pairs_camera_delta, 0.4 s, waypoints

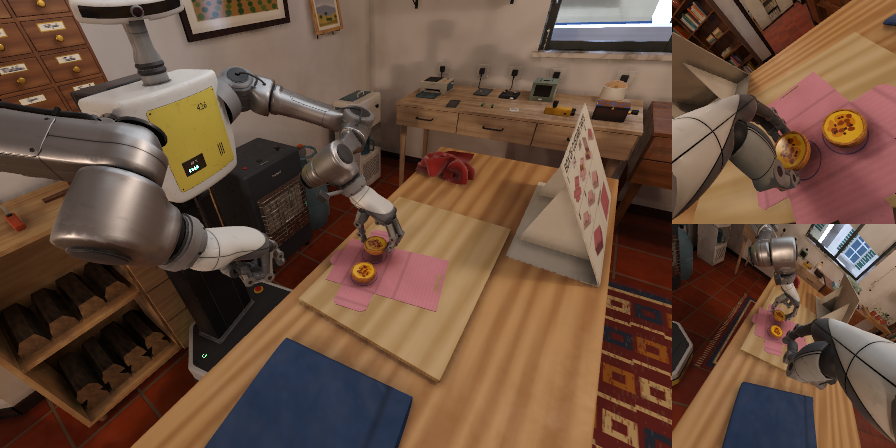R -132 100 489, 8 79 61, 70 -48 53, 0, tips 27 86 102, 31 118 131, 5 44 71, -11 41 63. L 105 46 794, 9 79 61, -90 -19 38, 53, tips 13 -14 134, 26 -85 136, 7 -82 135, -11 -44 64. Base. Camera 581, -8 -79 -61

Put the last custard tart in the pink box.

R: position x=+0 y=+0 z=+0 thumb thumb_x=+0 thumb_y=+0 thumb_z=+0 index index_x=+0 index_y=+0 index_z=+0 middle middle_x=+0 middle_y=+0 middle_z=-1 ring ring_x=+0 ring_y=+0 ring_z=+0 | L: position x=+0 y=+4 z=+3 rotation rx=-0.1 ry=+0.1 rz=+0.1 grip=-15 thumb thumb_x=+0 thumb_y=-6 thumb_z=-1 index index_x=-1 index_y=+4 index_z=-1 middle middle_x=+0 middle_y=+2 middle_z=-1 ring ring_x=+0 ring_y=-1 ring_z=-1 | base forward=+0 left=+0 turn_left=+0.0
